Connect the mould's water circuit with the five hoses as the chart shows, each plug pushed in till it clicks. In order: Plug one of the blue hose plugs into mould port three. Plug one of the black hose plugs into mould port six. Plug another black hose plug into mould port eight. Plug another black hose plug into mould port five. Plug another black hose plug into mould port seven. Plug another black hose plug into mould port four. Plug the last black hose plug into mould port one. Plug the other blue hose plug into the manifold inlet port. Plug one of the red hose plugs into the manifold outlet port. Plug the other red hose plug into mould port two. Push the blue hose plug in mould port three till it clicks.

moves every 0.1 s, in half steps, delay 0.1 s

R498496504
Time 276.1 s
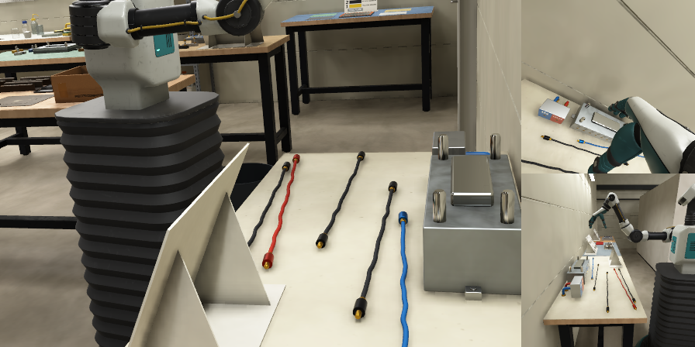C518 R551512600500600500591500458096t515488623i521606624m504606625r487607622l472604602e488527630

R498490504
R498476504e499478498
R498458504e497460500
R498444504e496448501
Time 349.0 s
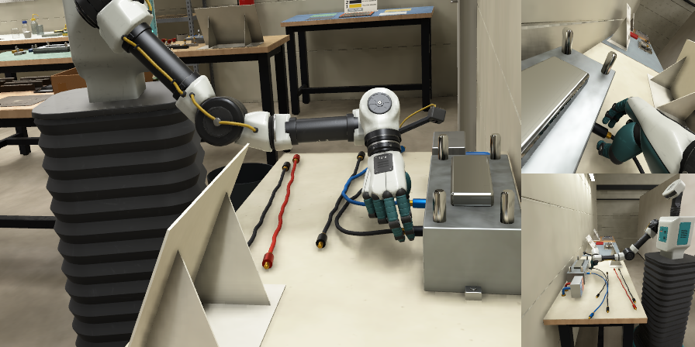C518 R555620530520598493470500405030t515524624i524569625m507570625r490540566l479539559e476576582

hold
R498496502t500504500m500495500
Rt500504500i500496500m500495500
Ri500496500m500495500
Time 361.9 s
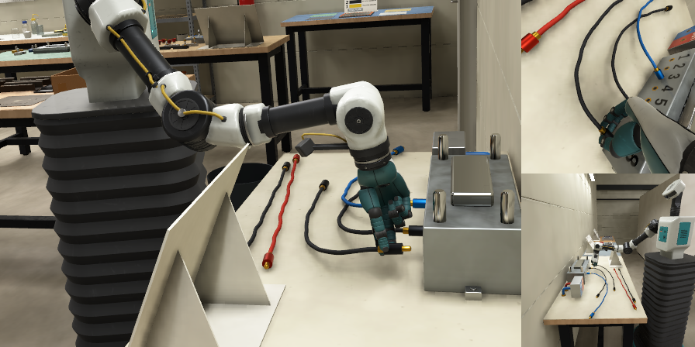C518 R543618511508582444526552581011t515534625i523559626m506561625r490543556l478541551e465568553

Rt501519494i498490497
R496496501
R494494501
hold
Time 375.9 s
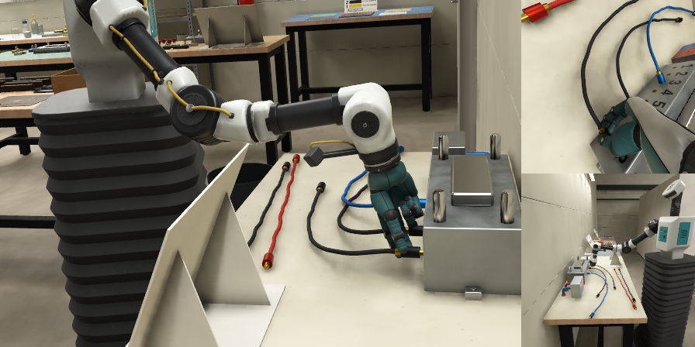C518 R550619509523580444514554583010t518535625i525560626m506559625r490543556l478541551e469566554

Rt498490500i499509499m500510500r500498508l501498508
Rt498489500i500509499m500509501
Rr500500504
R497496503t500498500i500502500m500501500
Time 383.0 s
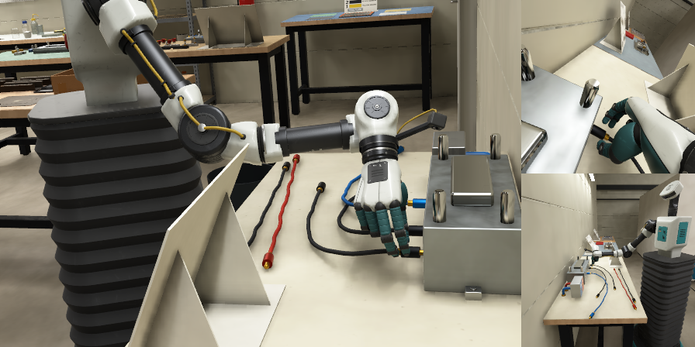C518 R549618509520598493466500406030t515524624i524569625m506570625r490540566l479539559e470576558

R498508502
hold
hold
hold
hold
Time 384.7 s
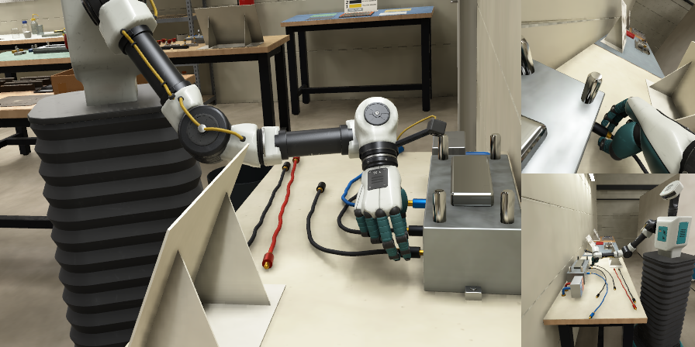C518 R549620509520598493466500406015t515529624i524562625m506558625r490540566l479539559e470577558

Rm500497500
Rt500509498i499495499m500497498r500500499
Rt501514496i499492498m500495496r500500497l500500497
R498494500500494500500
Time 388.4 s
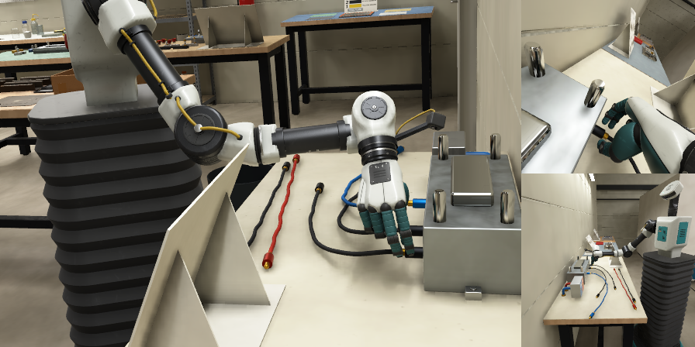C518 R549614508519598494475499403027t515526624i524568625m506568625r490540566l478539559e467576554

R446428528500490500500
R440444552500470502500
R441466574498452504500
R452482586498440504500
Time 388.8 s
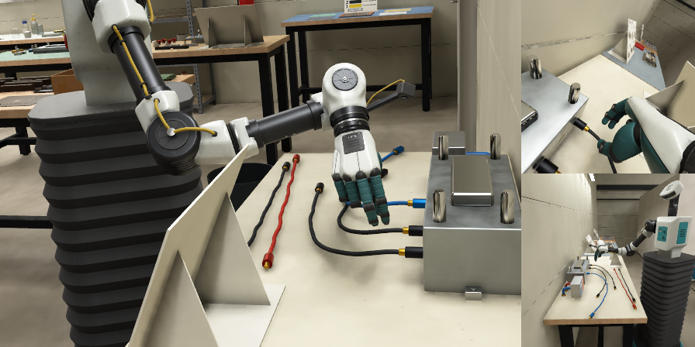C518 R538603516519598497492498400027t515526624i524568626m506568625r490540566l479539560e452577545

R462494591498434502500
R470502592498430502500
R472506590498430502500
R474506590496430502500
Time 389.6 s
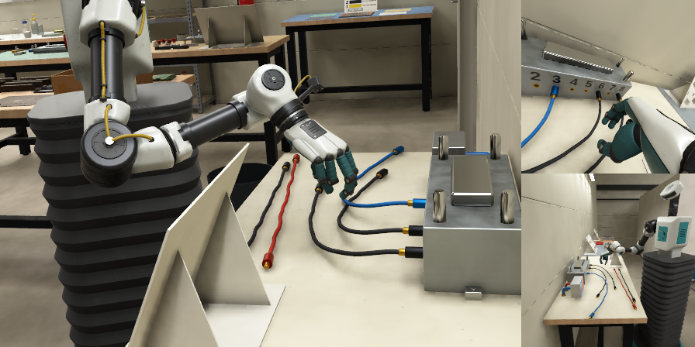C518 R527605551514599508574494433027t515526624i524568626m506568625r490540566l479539560e426576539

R484504563500454500500
R488502551500464500500
R493502541500472498500
R494502532500476498500
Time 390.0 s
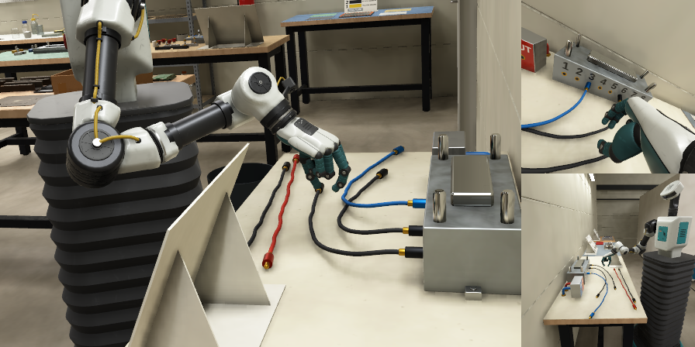C518 R524606561512599510589494454027t515526624i524568626m506568625r490540566l479539560e421577540

R496500524500482500500
hold
R500498506500498500500
hold
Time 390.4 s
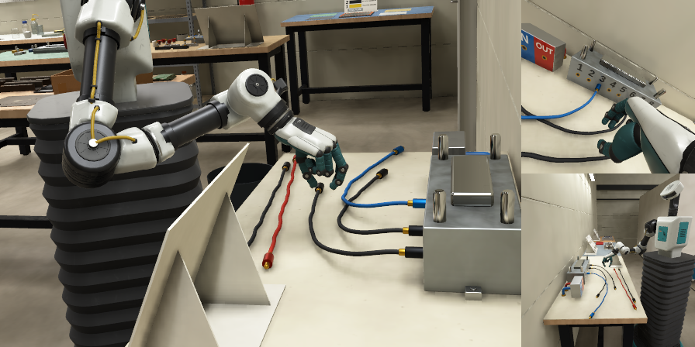C518 R523606564512599511592493462027t515526624i524568626m506568625r490540566l479539560e420577540

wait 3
R502500504
R504502506
hold
hold
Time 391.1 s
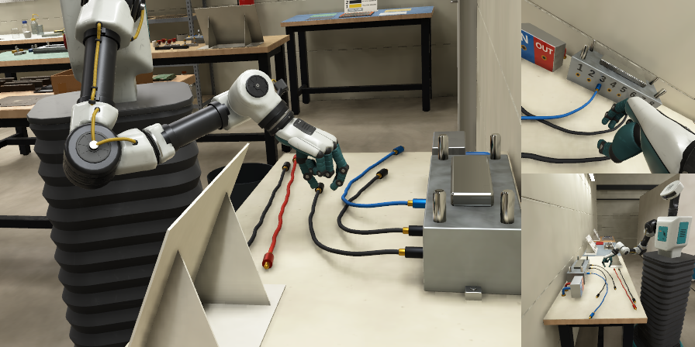C518 R523606564512599511592493462027t515526624i524568626m506568625r490540566l479539560e420578541

hold
B500502501
B500510504
B501522509
B501536514
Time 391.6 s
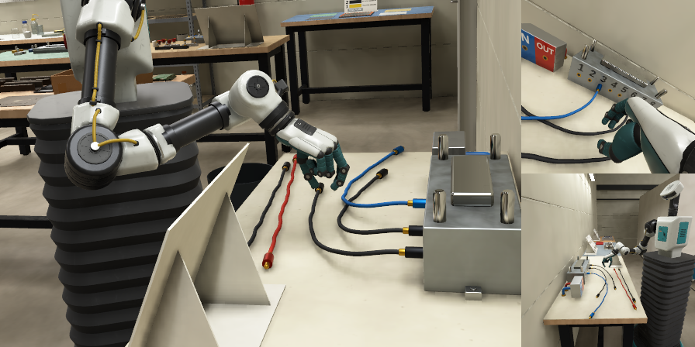C518 R523607566512599512592494462027t515526624i524568626m506568625r490540566l479539560e421579546

B501548519
B501557522
B502560523
B502559523
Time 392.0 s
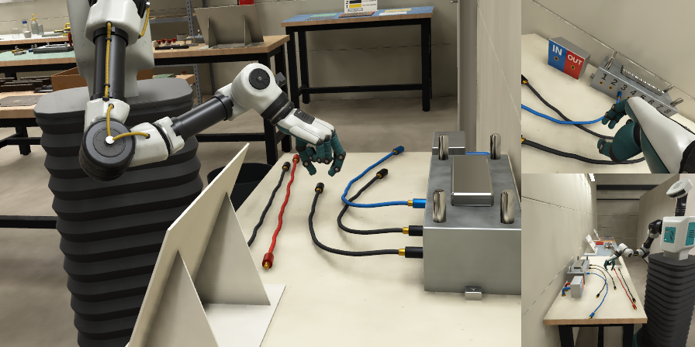C518 R524606595511599512594493468027t515526624i524568626m506568625r490540566l479539560e423579570

B501553521
B501545518
B501533513
B500519507
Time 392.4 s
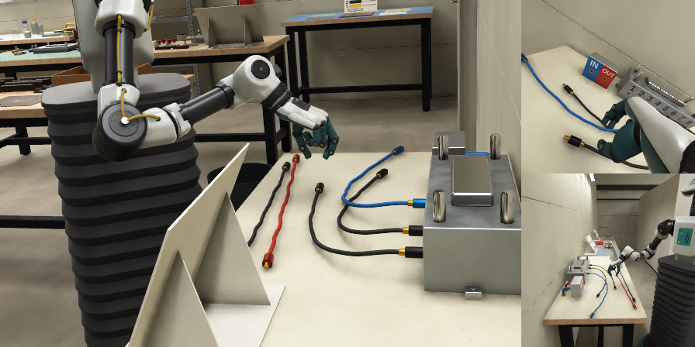C518 R523606622510599512596493473027t515526624i524568626m506568625r490540566l479539560e424578587

hold
hold
hold
hold
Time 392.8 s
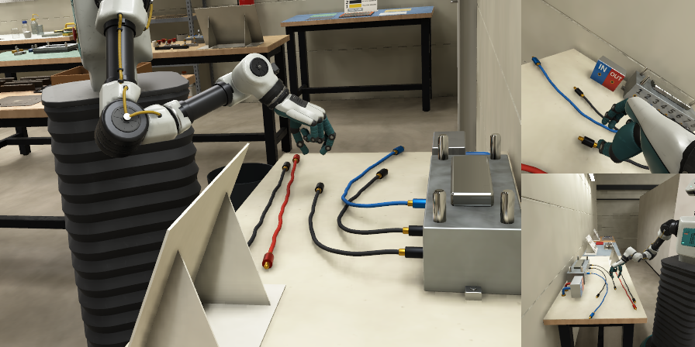C518 R523606625510599513596493474027t515526624i524568626m506568625r490540566l479539560e424578589

hold
hold
hold
hold
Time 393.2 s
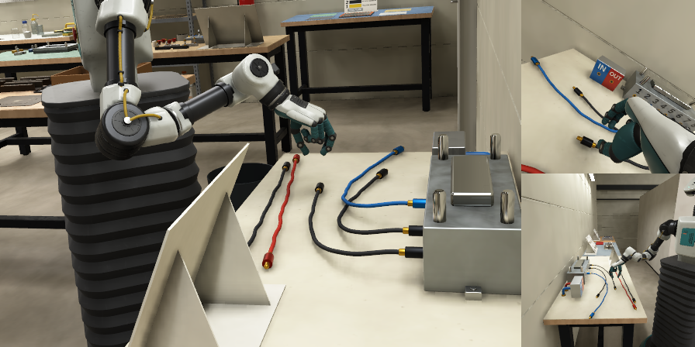C518 R523606625510599513596493474027t515526624i524568626m506568625r490540566l479539560e424578590

hold
hold
hold
R502522502500496500500
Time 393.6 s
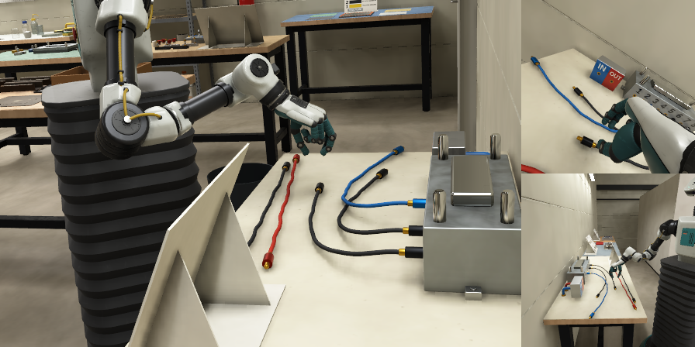C518 R523607625510599513596493474027t515526624i524568626m506568625r490540566l479539560e424578589

R504546502500492500500
R504568500500492502500
R504570498500492500500
R504566500500494500500
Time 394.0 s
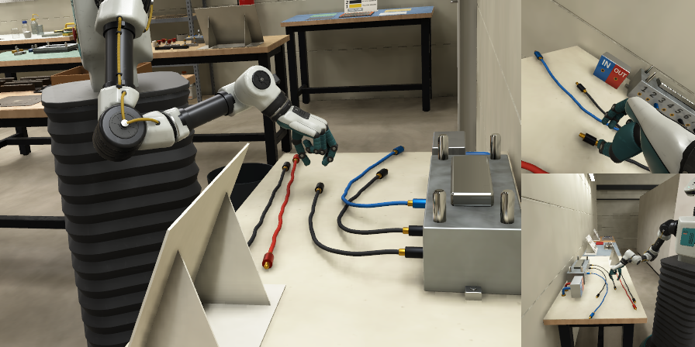C518 R523616625509599513597494478027t515526624i524568626m506568625r490540566l479539560e421582594

R502554500
R502540502
R500528502
R500520502
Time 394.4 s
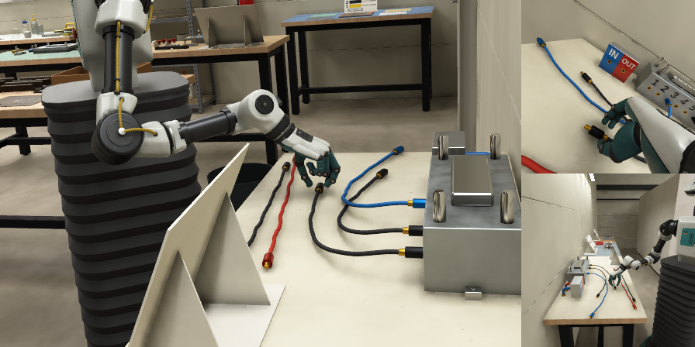C518 R524627624509599514598494480027t515526624i524568626m506568625r490540566l479539560e418585599

R500514502
R502506502
hold
R500500502
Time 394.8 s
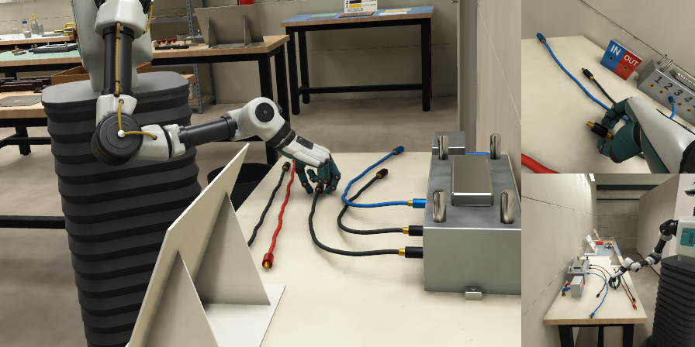C518 R524629624509599514598494480027t515526624i524568626m506568625r490540566l479539560e418585600

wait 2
Rt500505500i500493499m500496500
R500500500
Ri500494500m500496500
Rt500505500i500496500m500495500
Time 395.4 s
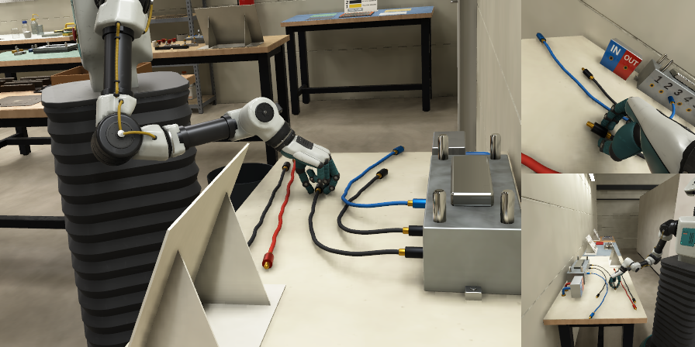C518 R524629624509599514598494480018t515529624i524562625m506564625r490540566l479539560e418585600

Ri500495500
Rt500499500i499500500m500495500
Rm500495500
Rm500495500
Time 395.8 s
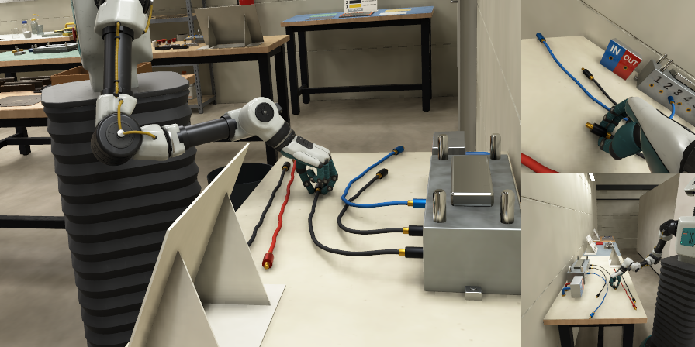C518 R524629624509599514598494480015t515530625i524561626m506558625r490540566l479539560e418585600

Rm500498500
R500496502t501510497i500494498m500497498r500500499l500500499
R500480498t502520494i499490497m500494496r500500497l500500497
R500460492500504500500t502526491i498487496m499490495
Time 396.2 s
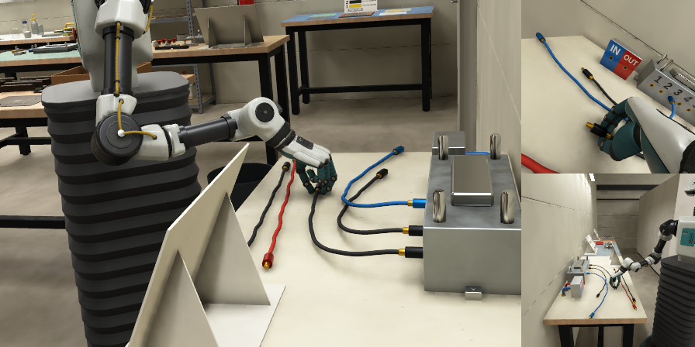C518 R524629624509599514598494480013t515530624i524560625m506557625r490540566l479539559e418585600

R499446484500518500500i498488496m499490495r500500497l501500497
R497444480500536502500r500500497l501501498
R495450478502548504500i498487495m500489495l501501498
R495458478502552506500t503524491r500500497l500500498
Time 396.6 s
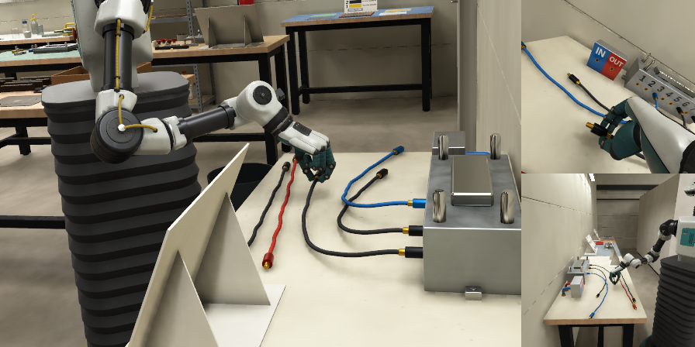C518 R523620620510599512593495465011t515532624i524560626m506557625r490540562l479540556e420582595

R495466480502550506500
R497470482502546504500r500501497l500500498
R499476486500538502500
R499480490500530502500
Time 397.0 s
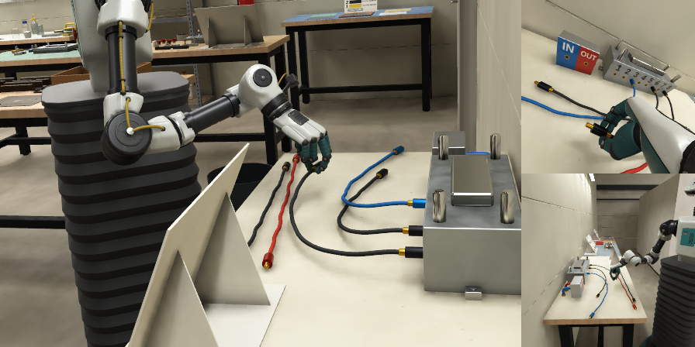C518 R522613615512599510575498434011t515532624i524559625m507557625r490541559l479540553e424585600

R498486494500522504500t503525491r500501498l500501498
R498486494500518502500
hold
R500496500500504500500m498488495r500501499l500501499
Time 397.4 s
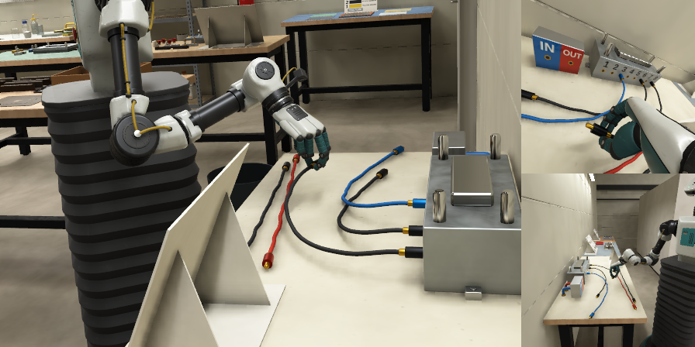C518 R522611613512599509566499425011t515532624i524559625m507558625r490541557l478541551e426587602

hold
hold
hold
hold
B503498496
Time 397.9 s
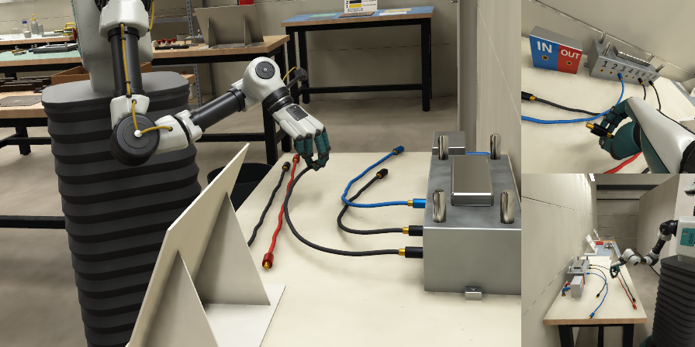C518 R522611613512599509566499425011t514532624i524559625m505558626r490542556l478542551e427587602

B512492486
B524484473
B532477464
B534476463
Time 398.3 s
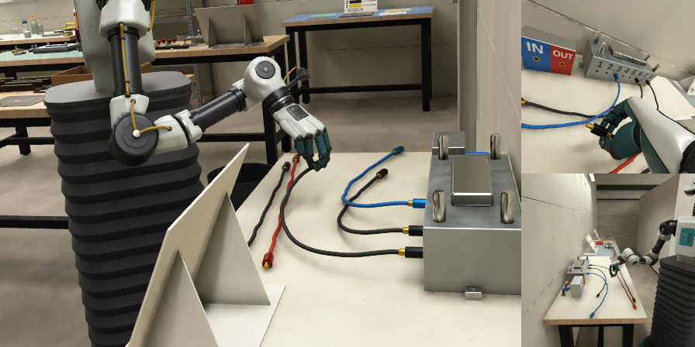C518 R525610605513599509562499421011t514532624i524559625m505557626r490542556l478542551e432587598

B529480469
B519487479
R486488509
hold
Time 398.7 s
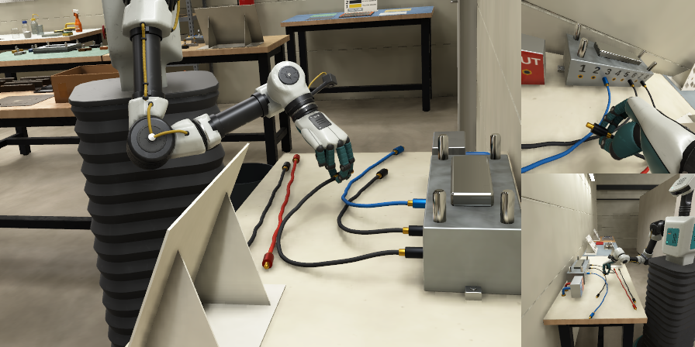C518 R533612591512599508555500417011t514532624i524559625m505557626r490542556l478542551e435587593

hold
hold
hold
hold
